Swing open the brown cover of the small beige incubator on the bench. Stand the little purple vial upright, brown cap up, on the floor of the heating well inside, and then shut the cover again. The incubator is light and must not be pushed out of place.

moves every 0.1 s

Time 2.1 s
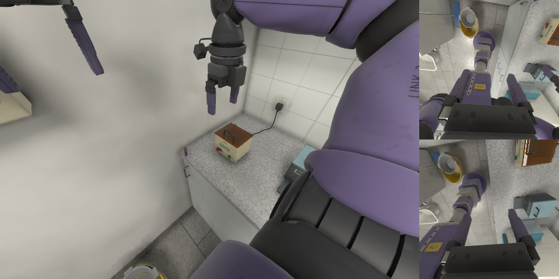C543 R509548330500600500573500568068e557507300 L457519295500600500573500568068e454498245

R500499498 L500501496
R500502498 L500503496
R500508498e498508502 L500509497e502511504
R500515498e498517501 L500516497e502520505
R500521498e498522502 L500523497e498523502
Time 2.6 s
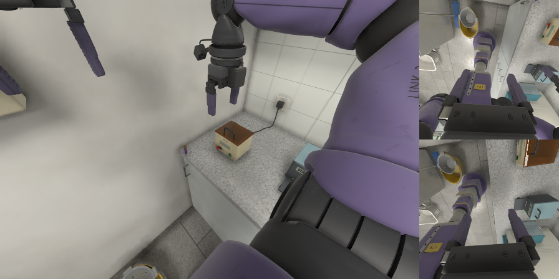C543 R509549330500600500573500568068e557506300 L457519294500600500573500568068e454497245

R500526498e499523503 L500527497e493522500
R500523498e499522502 L500524496e495522501
R500519498e498521502 L500520496e499522503
R501519497e498521502 L500520496e500522503
R501520497e498521502 L501521497e499523503
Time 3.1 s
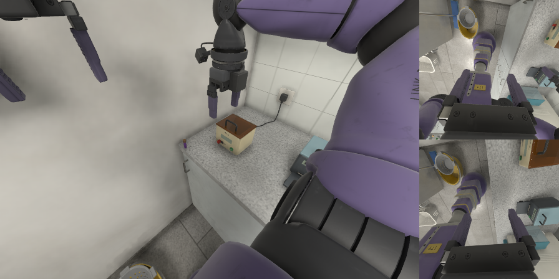C543 R510550329500600500573500568068e559507300 L458521294500600500573500568068e452497243

R500519498e498520502 L501520497e500523504
R500517498e497519501 L500518497e501522504
R500512498e497518500 L500513497e506522506
Le507514505
R501500497 L501501496
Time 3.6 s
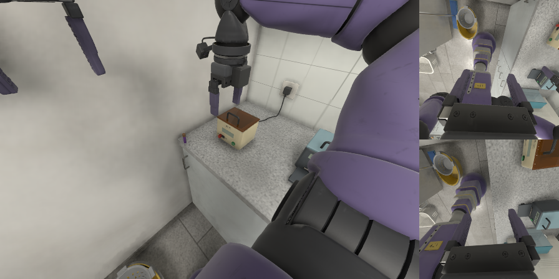C543 R511548328500600500573500568068e559507299 L458518293500600500573500568068e453498243

hold
hold
hold
R500500499
R502500500501501500500
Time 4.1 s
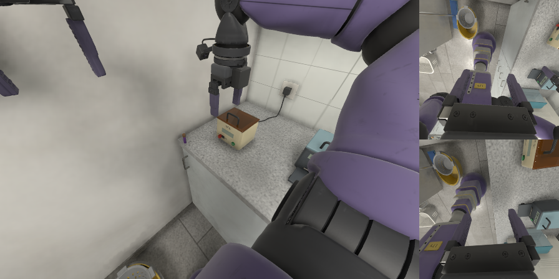C543 R511548328500600500573500568068e559507299 L458518293500600500573500568068e453498243

R508502504503502499500
R515506511505504497500
R523510517508506496500e508506498
R530513521510507495500e512508496
R536517523512508493500e514513497
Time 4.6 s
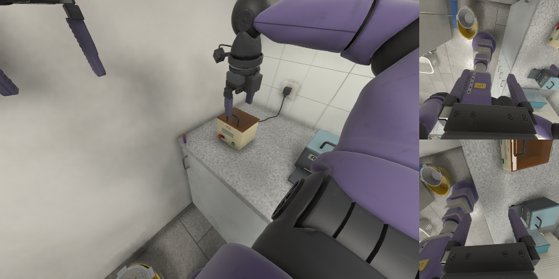C543 R523554337507599513580487559068e564511298 L458518293500600500573500568068e453498243

R539521525513508492500e514516498
R540524525514507491500e514520499
R537526523514505489500e512523501
R531528521514502488500e510525502
R522528520515498488500e507528504
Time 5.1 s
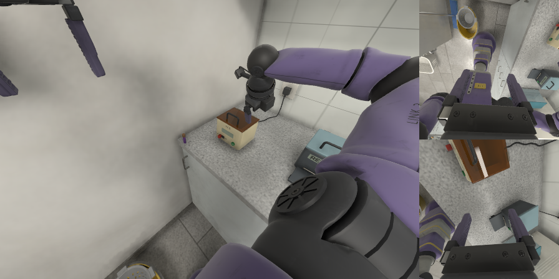C543 R542569351526590536579459546068e572523297 L458518293500600500573500568068e452498243

R512526519515494488500e503531507
R501523518515491489500e499531509
R490518516516489490500e497528510
R481512515516486491500e492523511
R474507513516485492500e490518511
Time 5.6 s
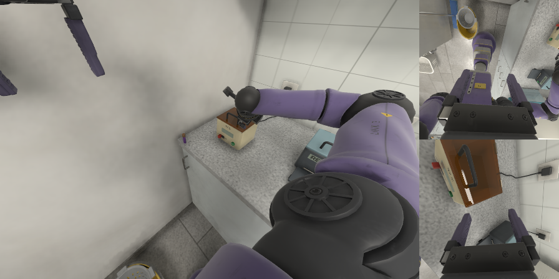C543 R538579362531569565559432544068e571536301 L458518293500600500573500568068e452498243

R471503509515485493500
R472499507513486495500
R475497504511488496500
R480496502509491497500e493508506
R486496500507493498500e494504505
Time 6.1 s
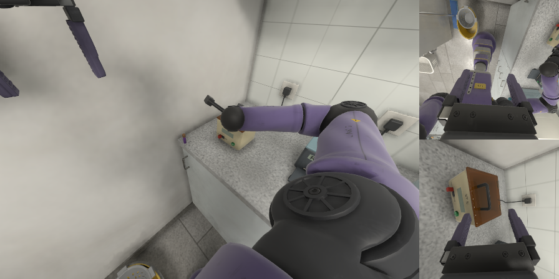C543 R525579366520551583543419539068e567544305 L458519293500600500573500568068e452498243

R493497499e497501504
Re497501503
R500499499
hold
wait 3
R500498496
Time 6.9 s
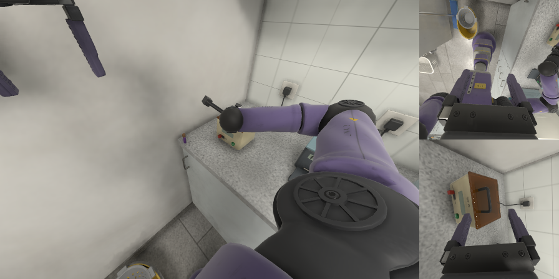C543 R524579366519550585542418539068e566543305 L458519293500600500573500568068e452498243

hold
hold
hold
R500499498500500500460
R500499498500500500460
R500499498500500500464
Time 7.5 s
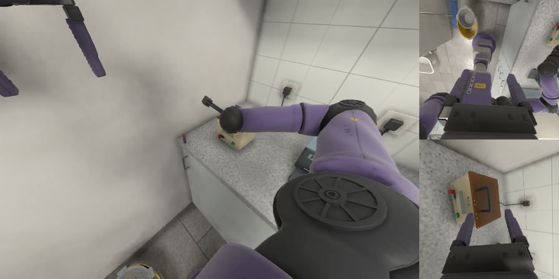C543 R524578365519550585542418539048e566543305 L458519293500600500573500568068e452498243

hold
hold
hold
R500500501
R502503506
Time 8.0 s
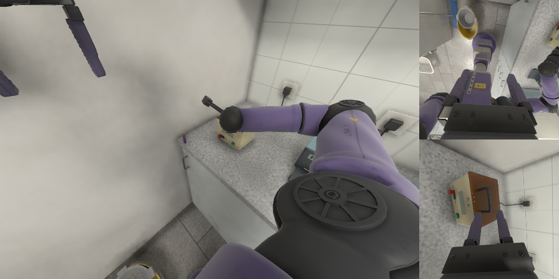C543 R524579366519550584542418539026e566543306 L458519293500600500573500568068e452498243

R503507512
R504510518
R505511520501500500500
R504510517
R503508514
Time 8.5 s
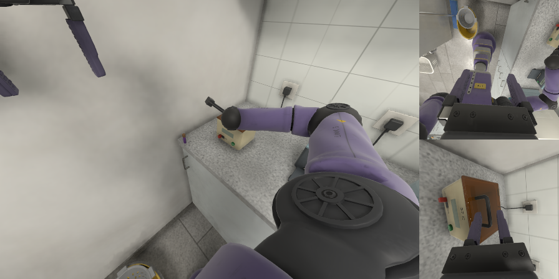C543 R526585377519549585542418538026e564546307 L458519293500600500573500568068e452498243

R502506511
R502504507
R501502502
hold
hold
R500499498500500500484
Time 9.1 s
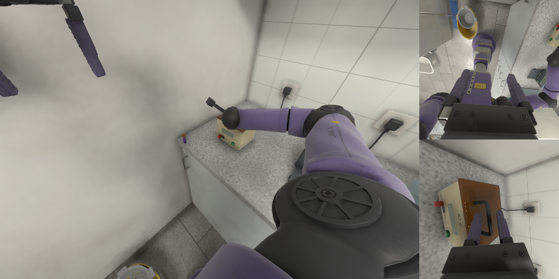C543 R527587380519549585542418538026e562547308 L458519293500600500573500568068e452498243

hold
hold
hold
hold
hold
R501496498
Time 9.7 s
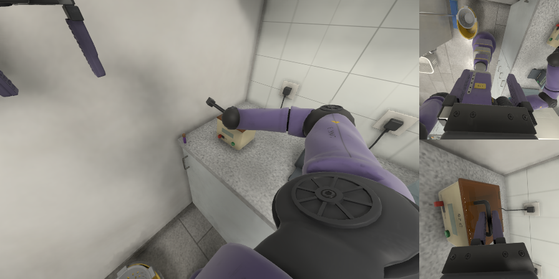C543 R527587380519550585542418539010e562547308 L458519293500600500573500568068e452498243

R502491500498500502500
R505486503496500504500
R508479506495500506500
R511476508494500507500
R514476511493500508500
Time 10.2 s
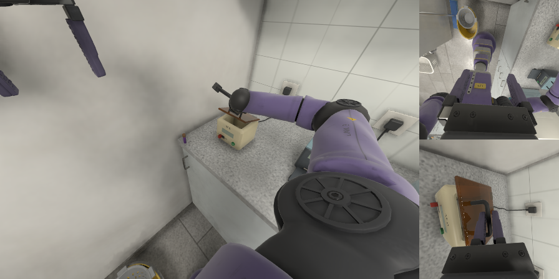C543 R531577384513559580550427546011e565543307 L458519293500600500573500568068e452498243

R517477513493500509500
R519480515493500509500
R520484516493500508500
R520487516493500507500
R519491515493500507500e485499511
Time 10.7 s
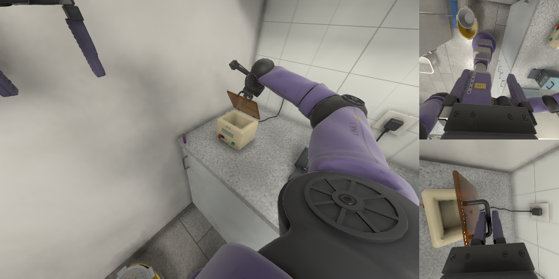C543 R542569394502572570561444556010e563542308 L458519293500600500573500568068e452498243

R515495511495500505500e484498510
R512496508497500504500
R511498507497500503500
R509499506497501503500
R508500504498501502500
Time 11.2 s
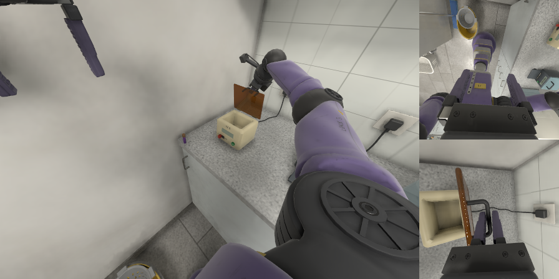C543 R548568400496576564565453560010e555540312 L458518292500600500573500568068e452498242

R506501501498500501500
R502500498499500501500
hold
hold
hold
hold
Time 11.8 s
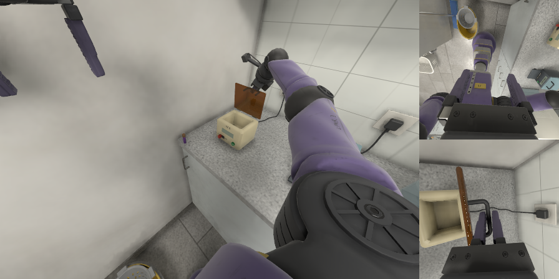C543 R550568401495577563566455560010e551539314 L458518292500600500573500568068e452498242

R500493491
R501484485
R504475479
R504468474500500500505
R497467473500501501500
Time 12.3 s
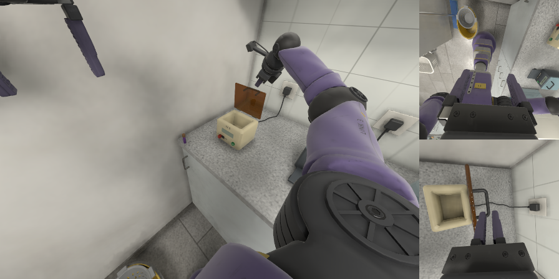C543 R551556392496577564566454560015e561538309 L458518292500600500573500568068e452498242

R487473474499503503507
R467489481498505505500
R449505488497507507506
R441513491497509508500
R440514491497509509505
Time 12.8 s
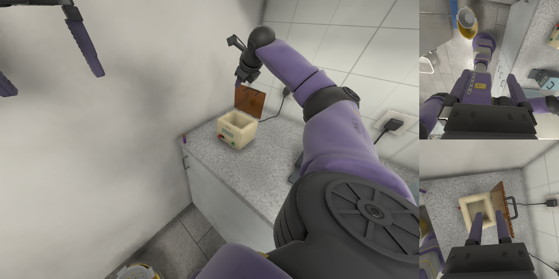C543 R527556385495579561578465552028e559538310 L458519293500600500573500568068e452498243

R442516490497508509500e474504513
R444520488498508509503e473504512
R447526486498509509500
R451532485497509509503
R456539485497508508500
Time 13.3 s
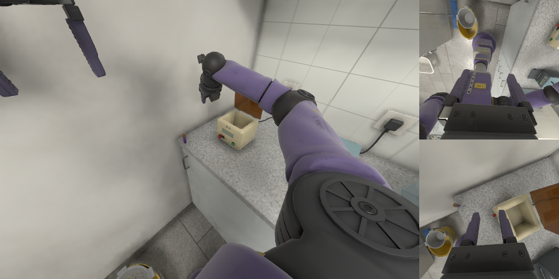C543 R498571379492581559590481539034e546542316 L458519293500600500573500568068e453498243

R460543484497507508503
R462544483498508508500
R464544482498508508500
R467542483498507508500
R470538485498506507500
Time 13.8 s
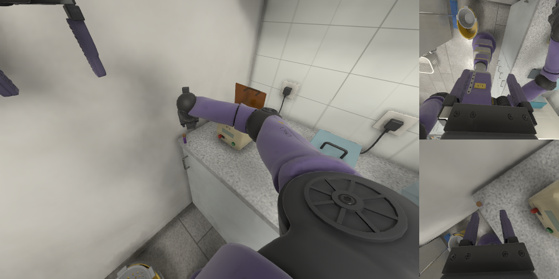C543 R478595372489582557597496525037e534553317 L459519292500600500573500568068e453498243

R478528488498504505500
R486517492499503503506
R493507495
R499501497
hold
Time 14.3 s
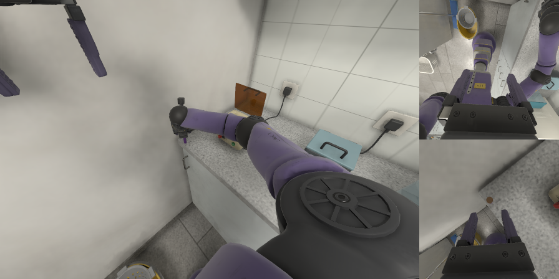C543 R473602370488582556598500521043e528558315 L459519293500600500573500568068e453498243

R501499498500500500497
hold
hold
R499504502500500500495
R499510506500500500495
R499514508500500500495
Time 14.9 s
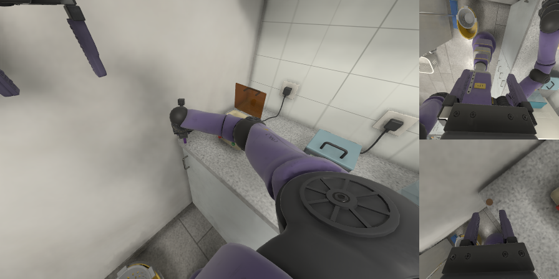C543 R472605371488582556598500521035e526559315 L459519293500600500573500568068e453498243

R498515510500500501495
R498514509501499501496
R498512507501499500496
R499509505
R499506503500500500495
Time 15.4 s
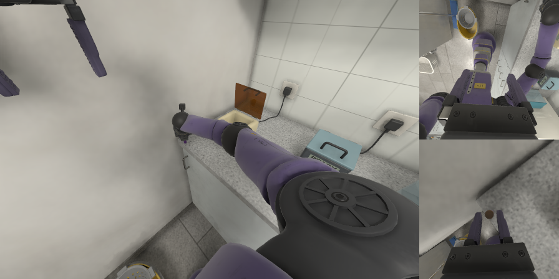C543 R471613377487582556598500522026e518561313 L459519293500600500573500568068e453498243

R500503500
R500500498501500500495
R501499498
R501499498500500500495
hold
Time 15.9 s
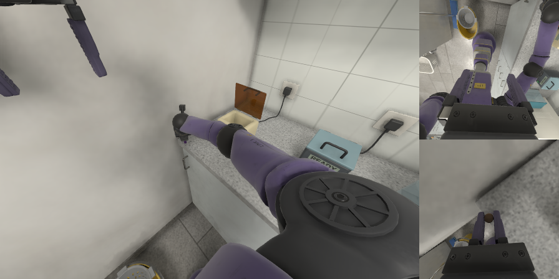C543 R471614379487582556598500522015e516562313 L459519293500600500573500568068e453498243

hold
hold
R501498496500500500495
R504493497500501500500
R508484498500503500500
R513472498500506500500e513487508
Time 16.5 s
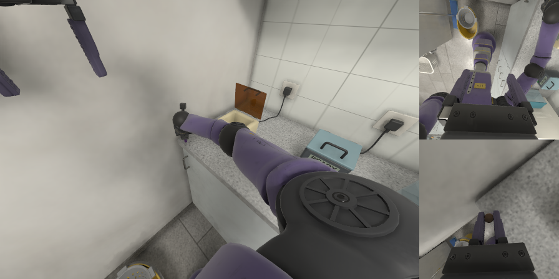C543 R472611379489582556598500520015e518561313 L459519293500600500573500568068e453498243

R517460499500508500500
R521453500500510500500
R523451501500510500500
R528454502500512500500
R535459502500515500500
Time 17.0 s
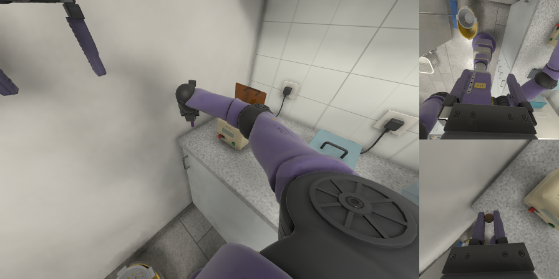C543 R484587380499582557600501502015e529550317 L459518292500600500573500568068e453498243

R541468503500517499500
R547479504500518499500
R550489504500519500500
R550496504500519500500
R551500504500519499500
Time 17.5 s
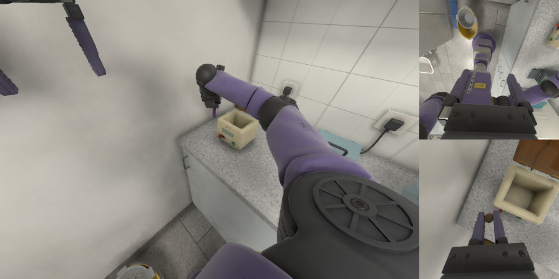C543 R509577383518582554595501468015e540546317 L459518293500600500573500568068e453498243

R551502503500519499500
R548504503500519500500e511495497
R545507502500517500500e508496498
R534511501501512500500e504503499
R515516499501506500500
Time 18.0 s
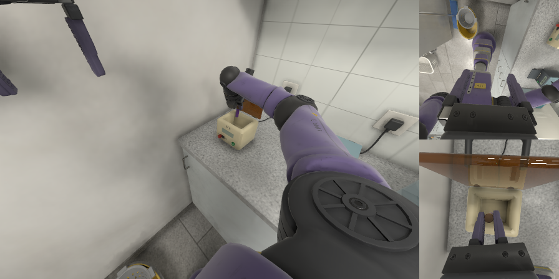C543 R534582385534582546580501440015e548546315 L458518292500600500573500568068e452498243

R503514498
R500506497
hold
hold
hold
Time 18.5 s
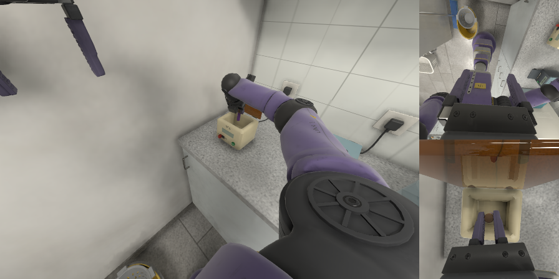C543 R535586385535582546579500439015e548547315 L458518292500600500573500568068e453498242

R499507498
R499515499
R499522499
R500525498
R500522498499499500500
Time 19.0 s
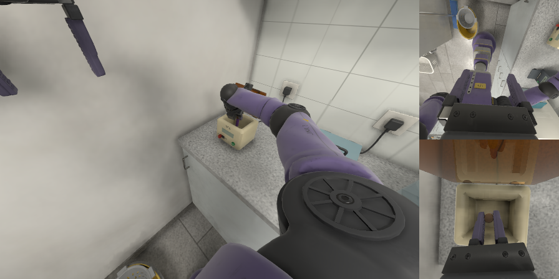C543 R535595386535582546579500439015e546550315 L458518292500600500573500568068e453498243

R500516498
R499510497
R500506497
R500504497
R500503497
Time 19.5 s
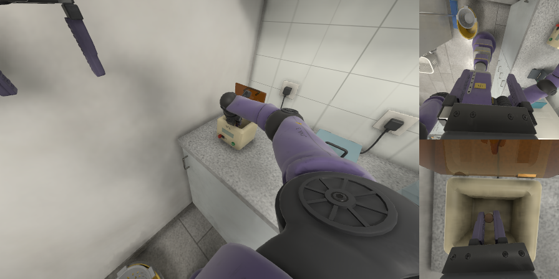C543 R535602386535582545579500439015e544553315 L458518292500600500573500568068e453498242

hold
hold
hold
R500500497500500500514
R500500497500500500513
hold
